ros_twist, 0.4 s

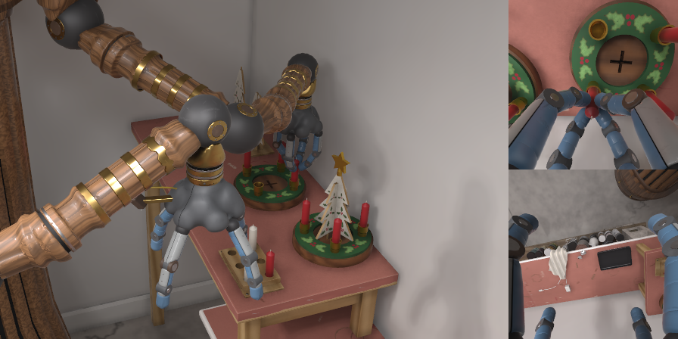R 677 -41 343, 0 0 -100, 0 100 0, 195, tips 0 -110 179, 109 0 179, 0 109 179, -109 0 179. L 417 699 116, 0 0 -100, -98 -21 0, 14, tips 0 16 178, 19 0 179, -1 -17 179, -15 0 178. Base. Camera 1312 -848 1147, -48 72 -51, 82 57 3

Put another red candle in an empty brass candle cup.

right_twist: {linear: {x: 0.000, y: 0.000, z: 0.000}, angular: {x: 0.00, y: 0.00, z: 0.00}}
right_gripper: {position: 0.195}
right_thumb: {thumb_x: 0.000, thumb_y: 0.000, thumb_z: 0.000}
right_index: {index_x: 0.000, index_y: 0.000, index_z: 0.000}
right_middle: {middle_x: 0.000, middle_y: 0.000, middle_z: 0.000}
right_ring: {ring_x: 0.000, ring_y: 0.000, ring_z: 0.000}
left_twist: {linear: {x: -0.001, y: -0.002, z: 0.001}, angular: {x: 0.00, y: 0.00, z: 0.00}}
left_gripper: {position: 0.020}
left_thumb: {thumb_x: 0.000, thumb_y: 0.036, thumb_z: 0.015}
left_index: {index_x: 0.052, index_y: 0.002, index_z: 0.024}
left_middle: {middle_x: -0.003, middle_y: -0.055, middle_z: 0.028}
left_ring: {ring_x: -0.051, ring_y: 0.001, ring_z: 0.025}
cmd_vel: {linear: {x: 0.000, y: 0.000}, angular: {z: 0.000}}
